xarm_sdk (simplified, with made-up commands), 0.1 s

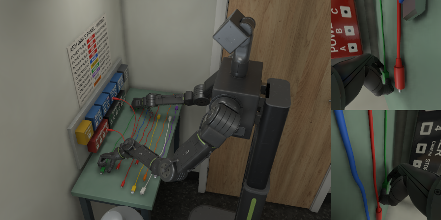R 642 -362 852, 22 -70 -68, 95 30 0, 12, tips 14 22 91, 14 57 92, 5 37 62, -9 34 56, -18 33 50. L 614 182 852, 26 68 -69, -93 36 0, 12, tips 14 -22 90, 14 -57 91, 5 -36 62, -8 -34 56, -18 -32 50. Base. Camera 19 1047 1975, 24 -76 -60, -95 -30 0
right.set_servo_cartesian([642.0, -362.4, 852.2, 179.9, 47.0, 107.3])
right.set_gripper_position(129)
right.move_thumb(13.7, 22.0, 90.6)
right.move_index(14.2, 57.1, 91.9)
right.move_middle(4.8, 36.6, 62.1)
right.move_ring(-8.5, 33.5, 55.7)
right.move_little(-18.1, 32.8, 49.8)
left.set_servo_cartesian([613.6, 182.0, 851.8, -179.6, 46.8, -110.7])
left.set_gripper_position(125)
left.move_thumb(14.0, -22.2, 89.9)
left.move_index(14.3, -57.0, 91.3)
left.move_middle(5.4, -36.5, 62.2)
left.move_ring(-8.2, -33.6, 55.7)
left.move_little(-18.2, -32.3, 49.9)
base.move(0.0, 0.0, 0.0)

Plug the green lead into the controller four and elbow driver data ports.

right.set_servo_cartesian([642.2, -360.0, 851.2, 180.0, 46.9, 107.4])
right.set_gripper_position(56)
right.move_thumb(15.1, 26.7, 90.7)
right.move_index(15.1, 52.5, 91.9)
right.move_middle(4.8, 36.7, 62.2)
right.move_ring(-8.6, 33.4, 55.7)
right.move_little(-17.4, 32.9, 49.0)
left.set_servo_cartesian([612.6, 180.3, 851.1, -179.6, 46.7, -110.7])
left.set_gripper_position(52)
left.move_thumb(14.4, -27.1, 90.0)
left.move_index(14.2, -52.4, 91.3)
left.move_middle(5.4, -36.5, 62.3)
left.move_ring(-8.2, -34.0, 55.0)
left.move_little(-18.0, -32.3, 49.9)
